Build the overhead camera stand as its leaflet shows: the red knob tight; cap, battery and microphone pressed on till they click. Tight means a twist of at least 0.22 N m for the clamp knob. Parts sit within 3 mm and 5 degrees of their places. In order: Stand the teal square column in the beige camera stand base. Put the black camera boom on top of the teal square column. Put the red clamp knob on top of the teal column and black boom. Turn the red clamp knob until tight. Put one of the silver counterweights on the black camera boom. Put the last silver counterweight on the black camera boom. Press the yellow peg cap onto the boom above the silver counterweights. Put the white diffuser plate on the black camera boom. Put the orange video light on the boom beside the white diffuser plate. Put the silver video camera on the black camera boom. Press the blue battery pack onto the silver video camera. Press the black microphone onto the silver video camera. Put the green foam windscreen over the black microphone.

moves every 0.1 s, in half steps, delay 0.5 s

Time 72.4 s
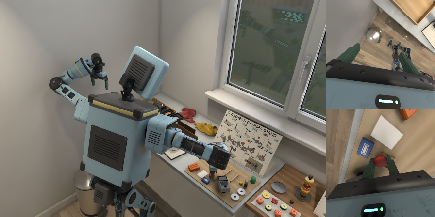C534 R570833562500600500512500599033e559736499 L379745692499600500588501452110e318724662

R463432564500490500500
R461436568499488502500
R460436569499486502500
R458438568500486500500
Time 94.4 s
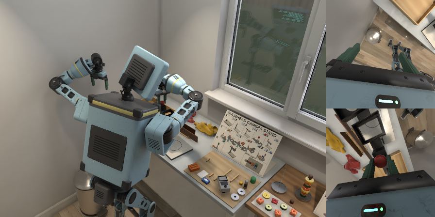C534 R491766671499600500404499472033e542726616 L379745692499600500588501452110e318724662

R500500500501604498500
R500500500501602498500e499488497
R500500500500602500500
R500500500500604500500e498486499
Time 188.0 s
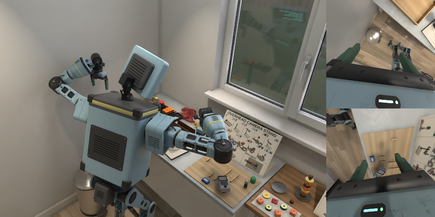C534 R558787583500600500573500569078e563736504 L379745692499600500588501452110e318724661

R545542427500534500500e454498457
R546544425501534498500e457498463
R546548425498532499500e464500471
R542548432498528499500e473502479
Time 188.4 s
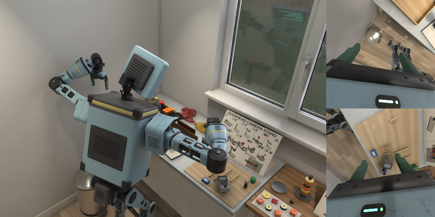C534 R567794568500600500589500546078e553737491 L379745692499600500588501452110e318724661

R533546448500522500500
R525542464500516500500
R515536479498510499500
R506526492
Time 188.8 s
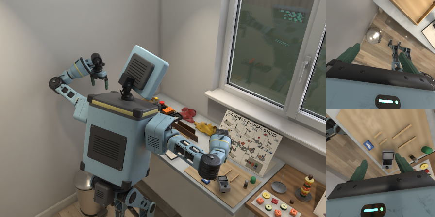C534 R576803553500600500597500525078e545736484 L379745692499600500588501452110e318724661

R501514498
hold
hold
R499510502
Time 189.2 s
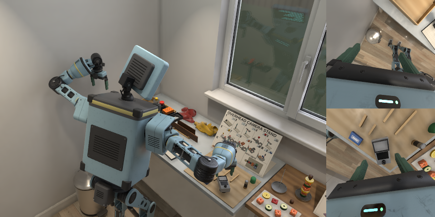C534 R584814541500600500600500506078e542737481 L379745692499600500588501452110e318724661

R499524502
R499536502502502501500e507510505
R499542502e507512505
R499538502
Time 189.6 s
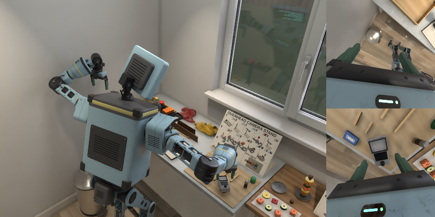C534 R585817540500600499600500505078e542737482 L379745692499600500588501452110e318724661

R500532500
R502522501
R500514500
R500508500
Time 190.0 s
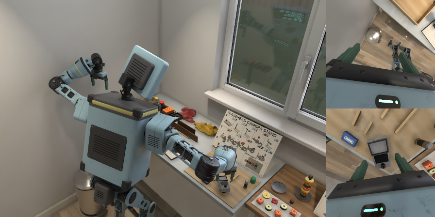C534 R584823541500600500600500504078e544738483 L379745692499600500588501452110e318724661

hold
hold
R500498500500500500460
R500498500500500500460
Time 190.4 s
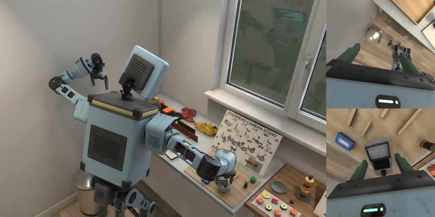C534 R584829541500600500600500504078e546738485 L379745692499600500588501452110e318724661

R500500500500500500460
R500500500500500500460
R498502499500500500490
R498500499500500500490
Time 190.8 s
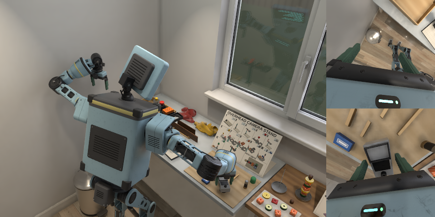C534 R584830541500600500600500504078e546738485 L379745692499600500588501452110e318724661

R498502499500500500490
hold
hold
hold
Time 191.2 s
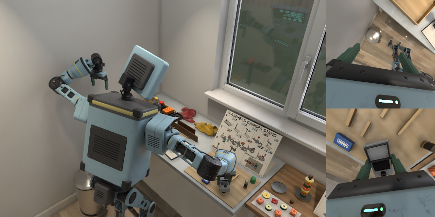C534 R584830541500600500600500504056e546738485 L379745692499600500588501452110e318724661

hold
R500484500
R498462503
R489436519500492500500e485498487
R475420536500482500500e488496489
R468418551500472500500e500496500
R462426559500466500500e510498507
R462434563500464500500
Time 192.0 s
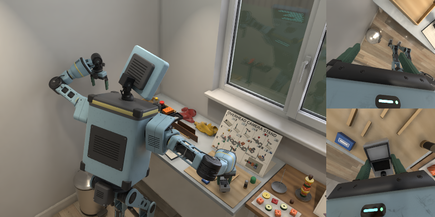C534 R584827541500600500600500504056e546738485 L379745692499600500588501452110e318724661

R463440562500464500500
R462448559502464501500
R466452557502464501500
R467452555500464500500
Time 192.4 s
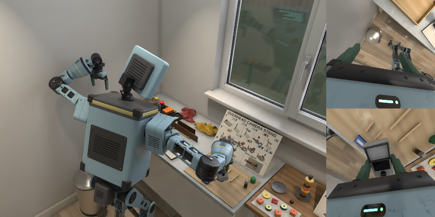C534 R577809551500600500597500524056e545737484 L379745692499600500588501452110e318724662

R467454555500462500500
R468456553500462500500
R468456553500464500500
R467456552500464500500
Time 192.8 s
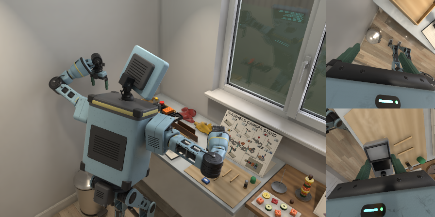C534 R569797564500600501587500550056e551736489 L379745692499600500588501452110e318724662

R466456550500464500500
R466458550500464500500
R466458550500464500500
R464458548500464500500
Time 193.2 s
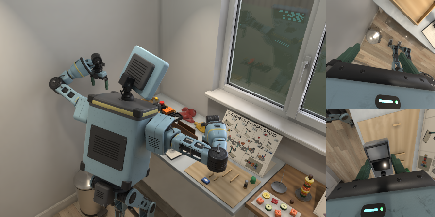C534 R562787576500600500569500572056e560736499 L379745692499600500588501452110e318724662

R462458549499464502500
R462458549499464502500e529482571
R462458549500464500500
R459460549500464500500
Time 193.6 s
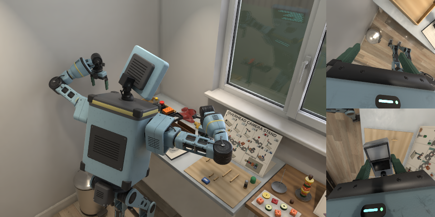C534 R555778587500600500546500589056e568735512 L379745692499600500588501452110e318724662

R459464549500464500500
R458464554502464501500
R456466554502464501500
R453468558500464500500e499474587
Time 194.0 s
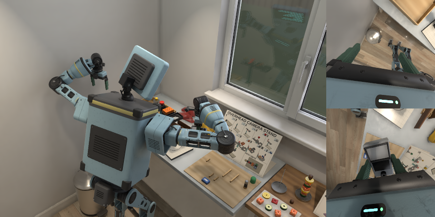C534 R546769598500600500519500598056e574732528 L379745692499600500588501452110e318724661

R451472561500464500500e492472589
R448478566501464498500e487478593
R445486569500464500500e481482596
R444494575500464500500e475488597
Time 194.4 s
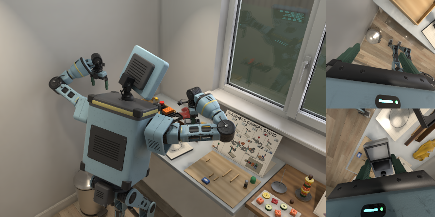C534 R537761609500600500491500600056e576727547 L379745692499600500588501452110e318724661

R442498577502466501500e468488592
R449504567502474501500
R460508555501482498500
R476514535501490498500
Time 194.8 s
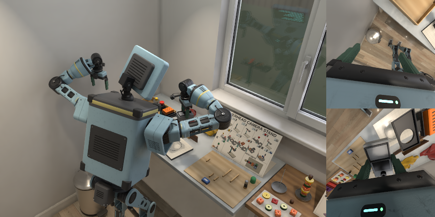C534 R525756624500600499464501593056e573722568 L379745692499600500588501452110e318724662

R487516515
R497510505
hold
R500498500
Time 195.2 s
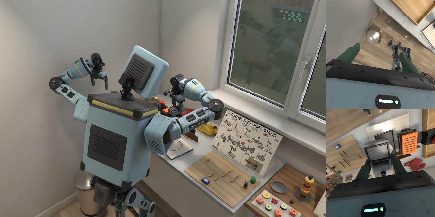C534 R514757639500600500445500584056e566721586 L379745692499600500588501452110e318724661

hold
hold
R497498498499500502500
R495500497
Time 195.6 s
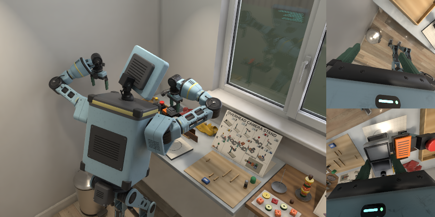C534 R513760641500600500444500583056e565722588 L379745692499600500588501452110e318724661

R497504498
R498508499
R500510500
R500508500
R500508500
R500510500
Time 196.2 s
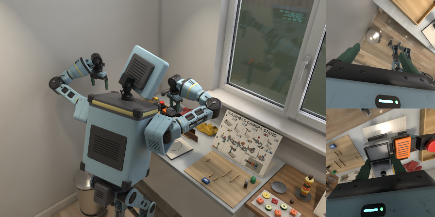C534 R512760641500600500444500583056e565722588 L379745692499600500588501452110e318724661

R500510500
R500508500
R500508500
R500508500
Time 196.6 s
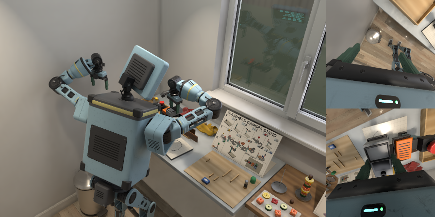C534 R512762641500600500444500583056e565724588 L379745692499600500588501452110e318724661

R500508500
R500510500
R500510500
R498508499
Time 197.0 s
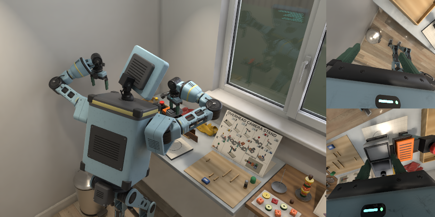C534 R512765641500600500444500583056e566725588 L379745692499600500588501452110e318724661

R498508499
R500510500
R500510500
R500508500
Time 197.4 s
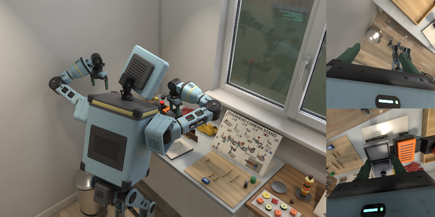C534 R512767641500600499444500583056e566726588 L379745692499600500588501452110e318724661

R500506500
R500504500
R500502500
R500504500
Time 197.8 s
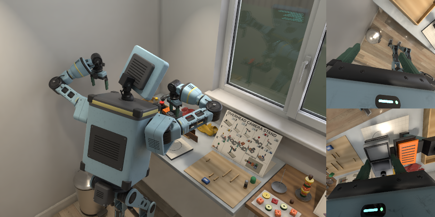C534 R512769641500600499444500583056e566727588 L379745692499600500588501452110e318724661

R498504499
R498504499
hold
R500502500499500502500
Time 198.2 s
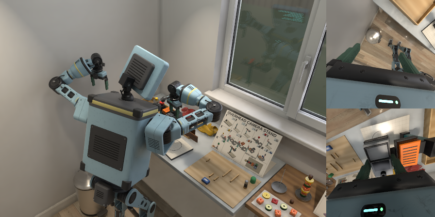C534 R512771641500600500444500583056e566729588 L379745692499600500588501452110e318724661

hold
hold
hold
R500498500500500500500
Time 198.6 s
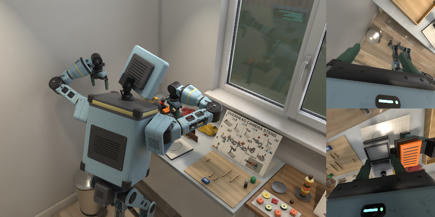C534 R512772641500600500444500583056e566729588 L379745692499600500588501452110e318724661

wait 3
R500500500500500500514
R500500500500500500510
hold
hold
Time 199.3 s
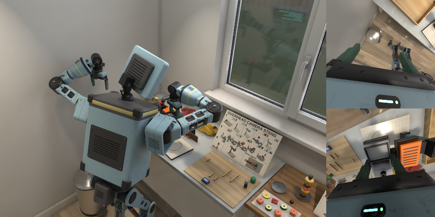C534 R512772641500600500444500583056e566729588 L379745692499600500588501452110e318724661

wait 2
R500486500
R500468500
R503442495499506502500
R511426483499512502500
R528438459500518500500
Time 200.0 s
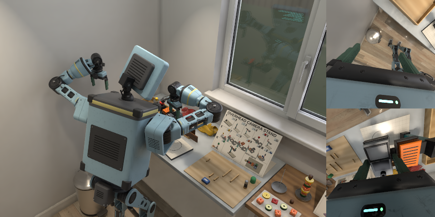C534 R512772641500600500444500583066e566729588 L379745692499600500588501452110e318724661

R544462433500526500488e528482427
R552496424500530500500e534496407
R556526425500532500500e531520405
R555544431498534499500e527534407
